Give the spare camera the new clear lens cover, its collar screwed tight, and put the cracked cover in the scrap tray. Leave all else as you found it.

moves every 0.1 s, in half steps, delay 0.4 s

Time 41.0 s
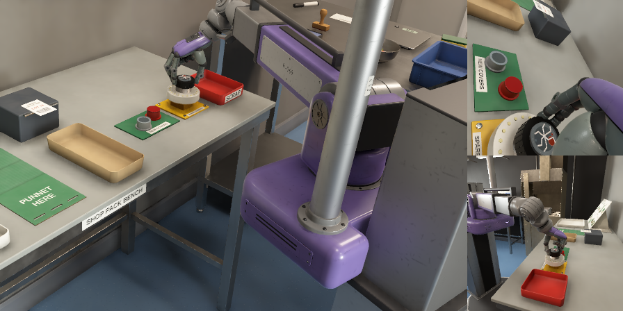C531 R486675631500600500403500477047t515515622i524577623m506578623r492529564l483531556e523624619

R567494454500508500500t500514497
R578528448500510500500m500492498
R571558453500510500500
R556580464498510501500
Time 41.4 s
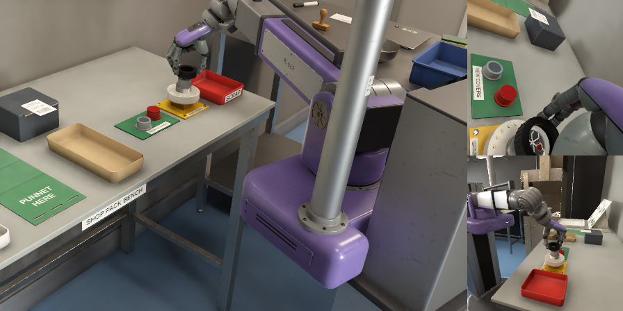C531 R491666628500600500402500479048t516515622i524577623m506577623r492529564l483531556e528617614

R535592477497510499500
R519590488499508498500
R509570495
R504544499
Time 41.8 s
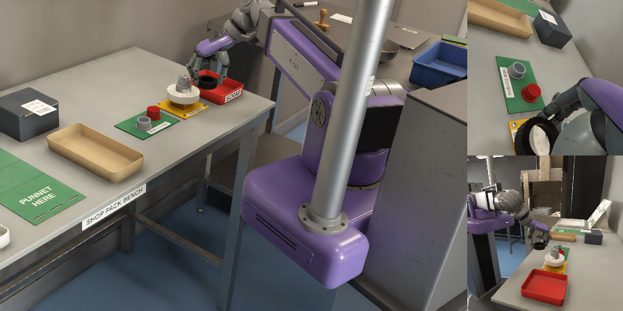C531 R506678618499600500401499486048t516515622i524577623m506577623r492529564l483531556e541627602

R500520500
hold
hold
Rt501511498i499493499m500494498r500500499
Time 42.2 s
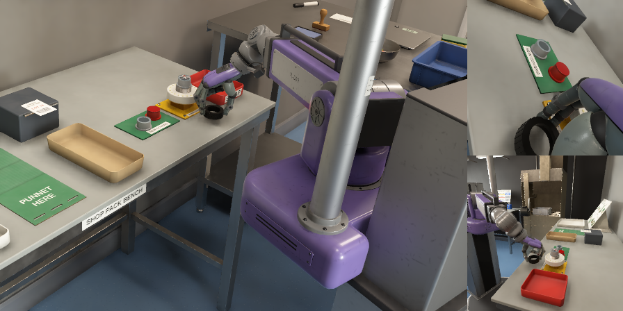C531 R508693617500600500401500490048t515515622i524577623m506577623r492529564l483531556e543640600

Rt500504500i500498500m500498500
Rt500499500i500501500m500501500r499500500
R502500499500502500500r499500500
Rt500499500i500501500m500501500r500500499
R502496499m500501500r500500499
R500480500t500497500i500503500m500503500r501500500l500500501
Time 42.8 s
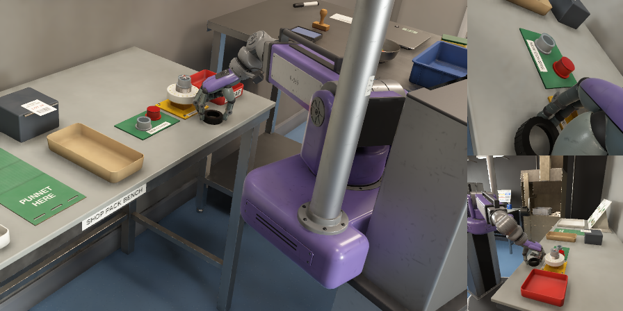C531 R508694617500600500401500490050t515513622i524578623m506579623r492529564l483531556e543640600

R500458500503498501500t500494500i500508500m500507500r500500503l500499504
R496434501511496501500r500501507l500499507
R489416505518496503500t500498500i499505500r499501505l500499508
R471412515520496504500t500501500i499501500l500501508
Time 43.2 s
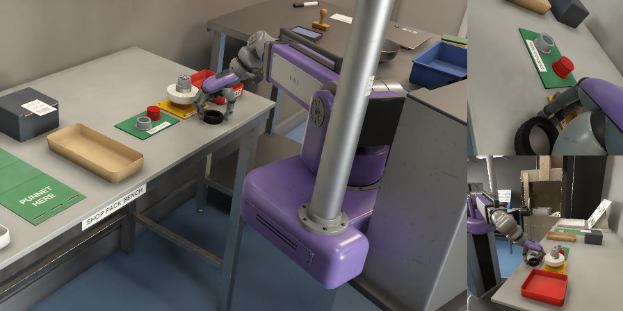C531 R508691617500600500400500491055t515511622i524580623m506581623r492529565l483531556e543639599

R452420528522494504500r499502505l500501506
R435438539524494503500
R426460546522494504500r500501503l500501504
R432482542520496504500r500500502
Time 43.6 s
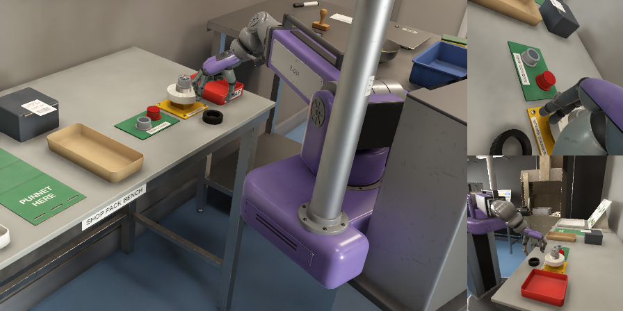C531 R503674620498599513401500487064t515508622i524586623m506586623r492530571l482530565e541626597

R448496533516498503500r500500502l500501502
R472500517r500500502l500501502
hold
R500500500
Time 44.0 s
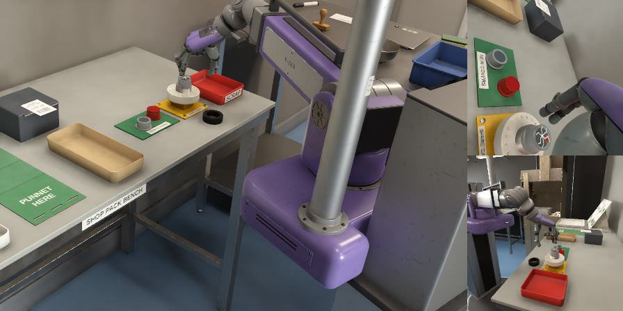C531 R490666628496596526401500484063t515509622i524586623m506586623r492531576l482531568e530618600

hold
R502502499t500502500i500501500m500498500
R502516499t500505500i500497500m500495500
R502530499t500509500i500494500m500491500
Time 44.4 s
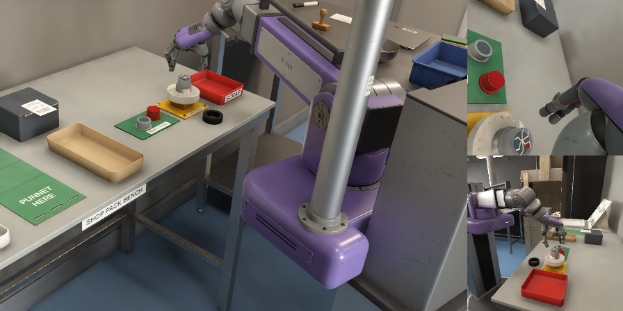C531 R486667631495595530401500484063t515509622i524586623m506586623r492531578l481532570e527619602

R500534500t500511500i500491500m500489500
R501530497i500492500m500489500
R501520497i500492500m500489500
R502512499t499503500i500492500m500489500
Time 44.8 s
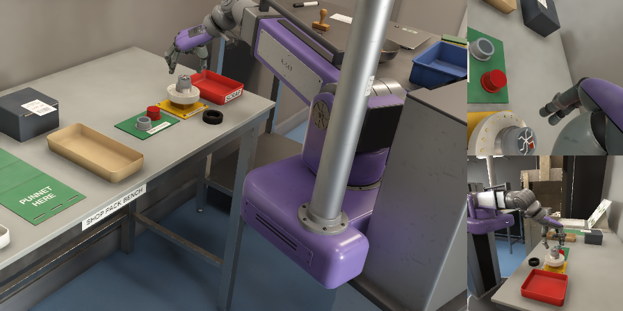C531 R486670631495595530401500484055t515513622i524583623m506582623r492531578l481532570e527622602

R500506500500498500500t499504500i500491500m500494500
Rt500505499i500492499m500500499
Rt500501500i500492500
R504498499501502502500t500505498i500496499m500494498r500500499l501500500
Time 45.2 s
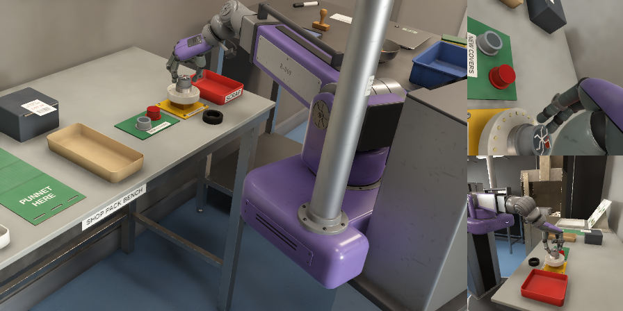C531 R486676631495595530401500483034t515522622i524572623m506568624r492531578l481532570e527626601

Rt501509498i499494499m500490498r500499496l501500497
R502498499500500500500t501511497i499493499m500490498l502499496
Rt502512497i499493498m500490497r500499496
Rt502513496i499493498r500499496l502500496
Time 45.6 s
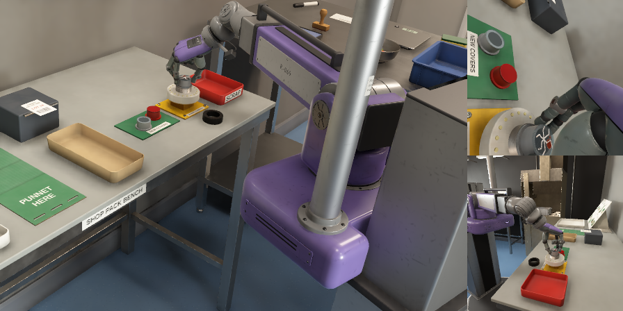C531 R486676631495595530401500483031t515523622i524568624m506569623r492531578l482532570e527626601

Rt502514496i499492498r500499496l501500496
Rr500499496
Rm500490497r500499496l501499496
Rr500499496l501500496
